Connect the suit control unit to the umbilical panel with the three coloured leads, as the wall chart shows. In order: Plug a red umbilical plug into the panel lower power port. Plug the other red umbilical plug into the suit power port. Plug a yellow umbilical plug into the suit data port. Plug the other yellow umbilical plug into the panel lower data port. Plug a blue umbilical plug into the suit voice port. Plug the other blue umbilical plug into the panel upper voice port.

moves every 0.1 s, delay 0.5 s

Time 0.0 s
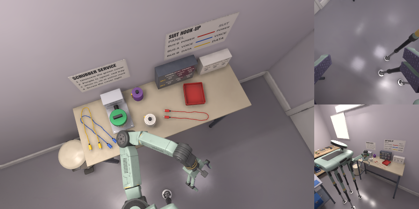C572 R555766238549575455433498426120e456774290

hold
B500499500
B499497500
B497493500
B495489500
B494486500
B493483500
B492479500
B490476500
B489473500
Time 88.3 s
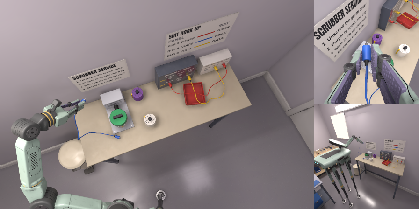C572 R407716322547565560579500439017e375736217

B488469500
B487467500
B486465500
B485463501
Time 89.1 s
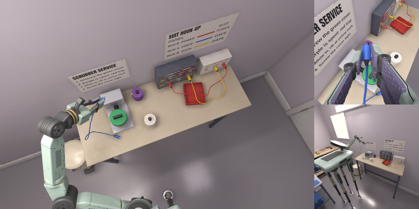C572 R432716324547565560579500439017e399736219

B483456500
B483456500
B482454500
B482454500
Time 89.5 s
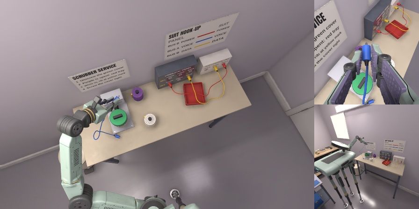C572 R449716326547564561579500439017e416736220

B482454500
B482454500
B482454500
B482453501
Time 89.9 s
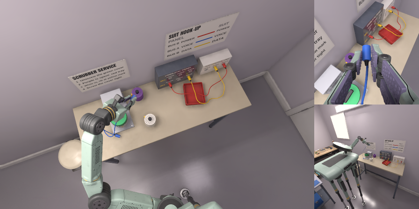C572 R469716327547565561579500439017e436736222

B482453501
B482454500
B482455500
B483456500
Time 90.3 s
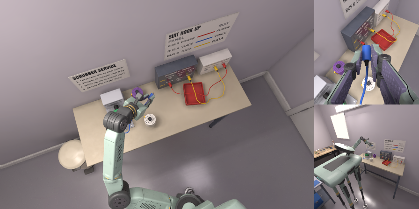C572 R490716329547565560579500439017e457736223

B484458500
B485459500
B485460500
B485461500
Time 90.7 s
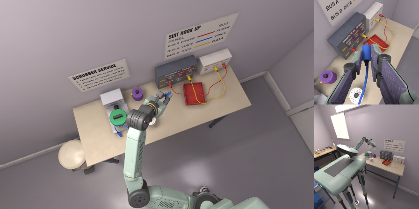C572 R511716330546565561579500439017e478736225

B485463500
B486466500
B487468500
B489470500
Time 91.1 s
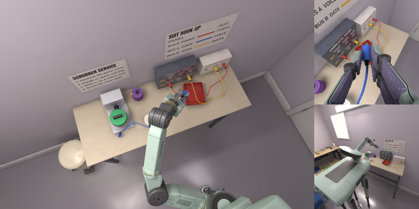C572 R530716332546565561579500439017e498736227

B490472500
B490474500
B491477501
B492480501
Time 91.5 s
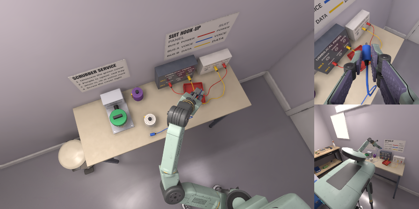C572 R548716333546565561579500439017e515736228

B493482500
B494485499
B495487500
B496490500
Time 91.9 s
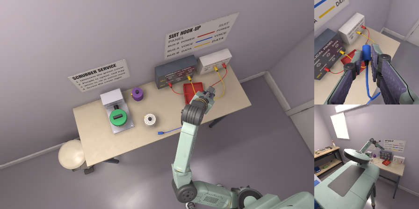C572 R561716335546565561579500439017e528736229

B497493500
B499496500
hold
hold
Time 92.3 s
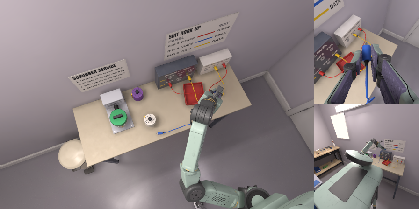C572 R569716335546565561579500439017e536736230

hold
hold
hold
hold
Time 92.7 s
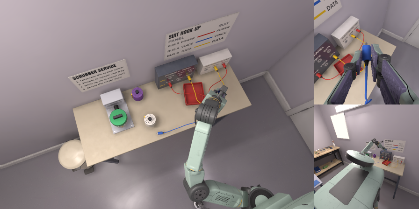C572 R573716335546565561579500439017e540736230

R504502506499497501500e501502506
R510506513498494502500e502503514
R519510524495490503500e506502525
R525514533494485504500e511500534
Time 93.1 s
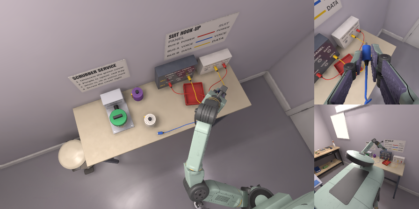C572 R572716335546565561579500439017e540736230

R529520540493481504500e515501539
R529527543493479503500e518504545
R525535542494479502500e516506538
R519544538497480502500e511506524
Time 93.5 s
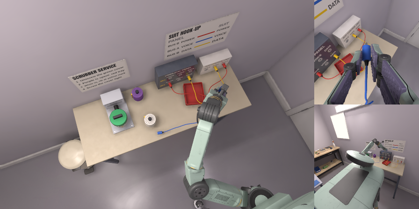C572 R574717338543566561582500443017e540737233

R511552532500481501500e502511511
R505557527502483500500
R502561526503483499500
R502561526503483500500
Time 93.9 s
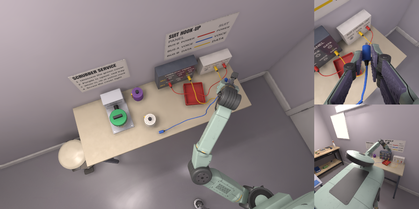C572 R586725354524574562594499465017e547737250

R503562526503483500500
R503560525503484501500
R500557525503485501500
R499551525503487500500
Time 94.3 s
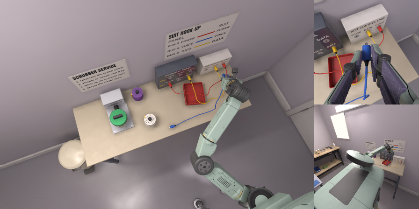C572 R591747368505576565600500492017e549741258

R497541523502490500500
R496530520501493500500
R496519515500495500500
R497511509500497500500
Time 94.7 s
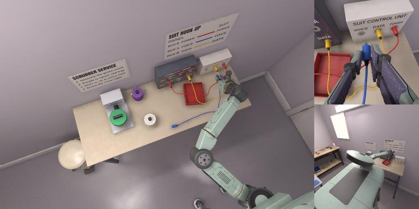C572 R593772379489573568599500516017e551747264

R498505504
hold
hold
hold
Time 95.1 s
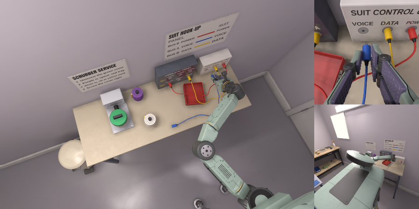C572 R592790389478571567595500531017e556754273

hold
R496502505501500501500
R492505510
R491507513502501501500
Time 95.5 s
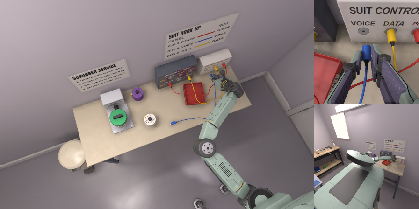C572 R591793392476571566594500534017e558756275

R491506512
R494503510
R497500507501500500500
R498500506
R497500507
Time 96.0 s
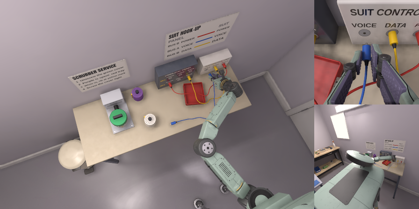C572 R590794394476570567594500534017e558757275

R497500507
R497500508
R496500509
R496500511
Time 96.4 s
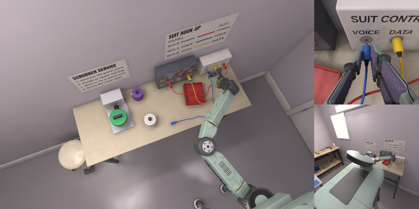C572 R587795398476569568594500533017e559758277

R496501510
hold
R498500503
R499500501
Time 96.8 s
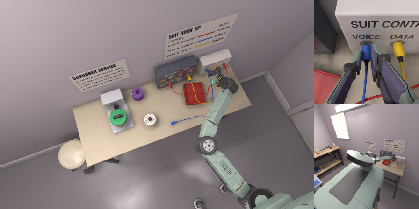C572 R586795401476569568594500533017e561759278

R500500500
R500500499
hold
hold
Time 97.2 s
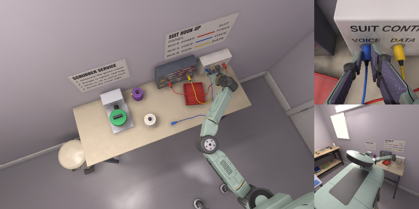C572 R586795402476570567594500533017e562759280

hold
hold
R500500499500500500517
hold
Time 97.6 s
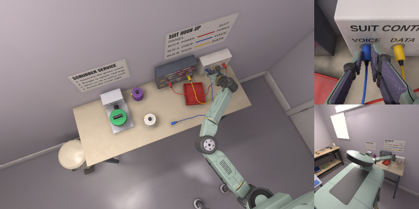C572 R586795402476569568594500533017e561759279

hold
hold
hold
hold
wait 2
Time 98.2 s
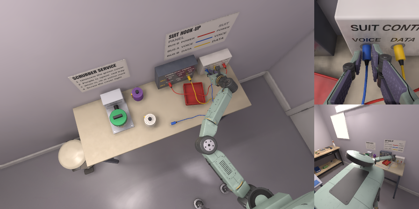C572 R586795402476569569594500533021e561759279

R501496498500499500500
R501492495500498500500
R500487489500495500500
R497484483500491500503
R491484474500486499500
R482488465499481498500
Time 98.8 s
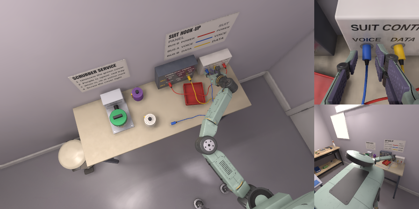C572 R586795402476569569594500533034e561759279

R473494457499476498500
R466499452500473498503
R462501448500471498500
R462502448500471497503
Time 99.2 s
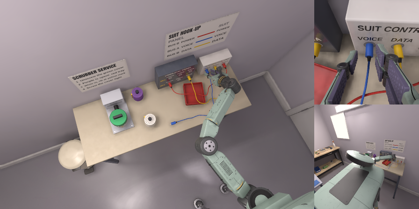C572 R586790397471569567592500540035e560756277

R462502448500470497500
R463502448500470498500
R463501447501470499500
R463502445502470499500
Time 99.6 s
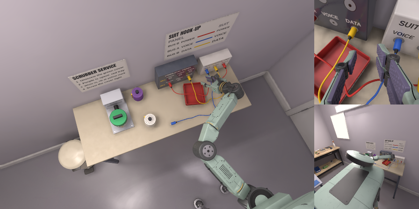C572 R575787380453570554574497567040e555750270

R465501446503470499500
R466502447503471500500e491488476
R469506454502474501500e494489480
R473510461502477501500e493498484
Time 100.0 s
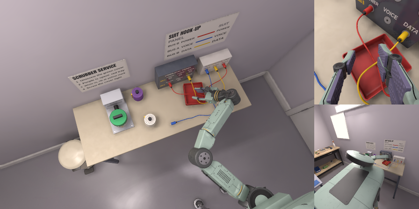C572 R559788358438571532540494591043e549748262

R478516471501482500500e495499488
R484517482500488500500e499494493
R489514491500493500500e500497497
R494511496
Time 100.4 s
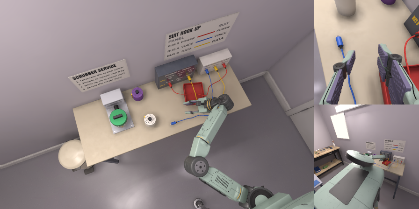C572 R544788336430571507499488599043e544745251

R498506499
hold
hold
R498504500500499500489
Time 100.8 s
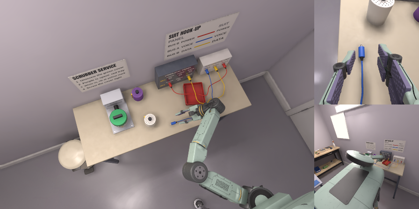C572 R534794323430570491473486595043e542744246

R495509499
R493515498
R492519497
R494519498
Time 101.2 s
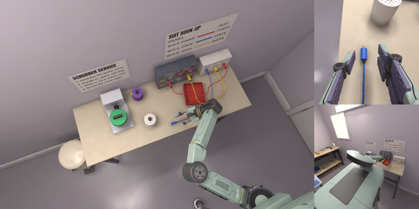C572 R532797322430571489471486595043e541744246

R496517499
R499512500
R500508500
R500503500
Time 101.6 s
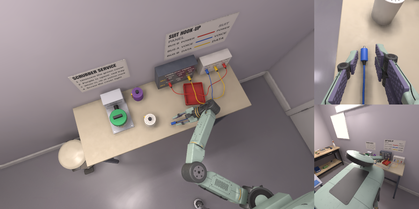C572 R530801322430571488470486594032e540746246

R500501500500499500500
R500500500500499500468
hold
hold
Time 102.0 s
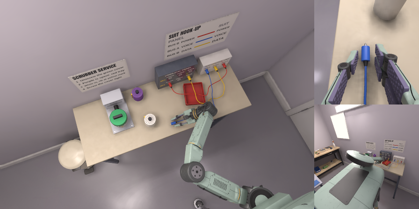C572 R529808321430571488470486594032e539749245

hold
hold
hold
hold
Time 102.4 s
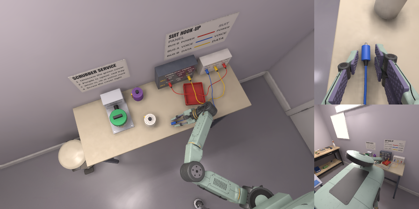C572 R529808321430570488469486594030e539750246

hold
hold
hold
R500496500500502500500
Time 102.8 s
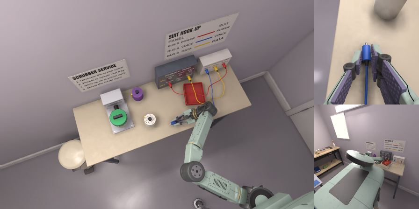C572 R529808321430570488469486594017e539750246

R500491500500504500500
R500483504499508500500
R501478509498513500500
R503475517498519500500
R504476523497524500500
R505478529496528501500
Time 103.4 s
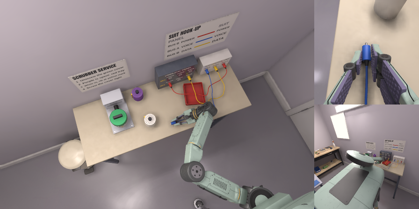C572 R529808321430571488470486594017e539749245

R506481533496530502500e496505494
R507481535496531502500e494511495
R507482536496531502500e493514496
R509480536497530502500e494515499
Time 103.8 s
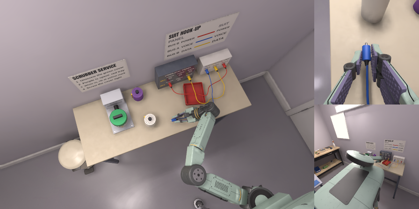C572 R529799325429570500488488599017e540744242

R511477538498531502500e496511499
R515475540499532501500
R517473542499532500500
R516477541500529500500
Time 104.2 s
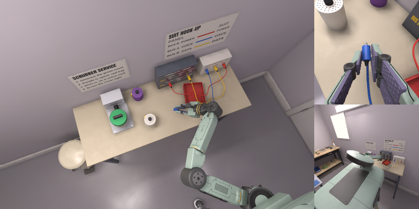C572 R532791339433570525531495595017e539744240

R513484539500525499500
R507495533500519499500
R502503527500514499500
R499507518501509500500
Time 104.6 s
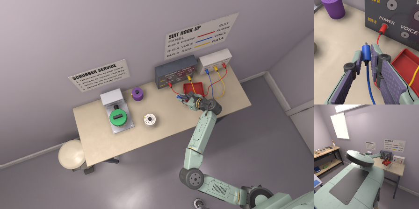C572 R537781355449570549569500572017e538748240

R498507511
R499505505500501500500
hold
hold
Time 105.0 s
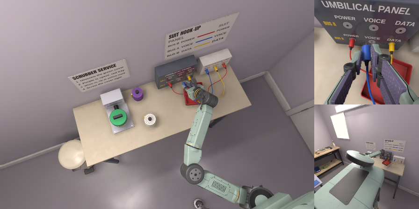C572 R543774371470571563591500542017e539751247

hold
hold
hold
R498502503500502500500
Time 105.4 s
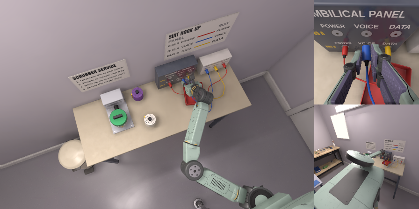C572 R542777376475571566594500535017e540754250

R496504507501504500500
R495505509501504500500
R495504508501504500500
R496502507
R497501507500501500500
R498500507
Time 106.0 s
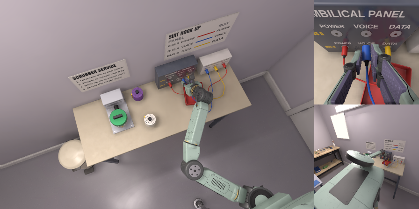C572 R542777377476571566594500534017e540754250

R498500507
R497500507
R497500507
R497500509
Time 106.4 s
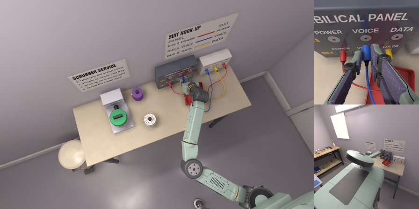C572 R540779380480570568596500529017e540757252

R496500510
R497500509
hold
R499500503
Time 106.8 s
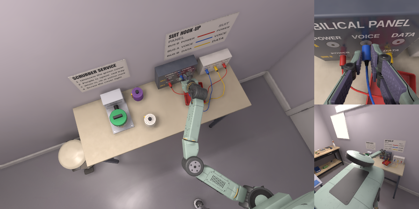C572 R539779383480571568596500529017e541757255

R500500500
R501500499
R501500498
hold
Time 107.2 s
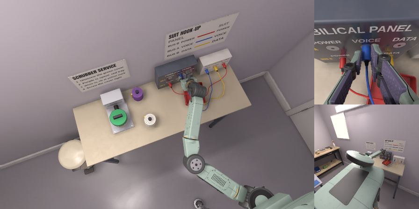C572 R538779385480572567596500529017e543757257

hold
R501499499499500500517
hold
hold
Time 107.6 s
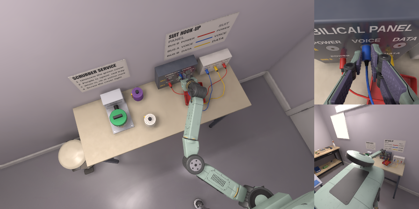C572 R539779385480571568596500529017e542757256

R500500499
hold
hold
hold
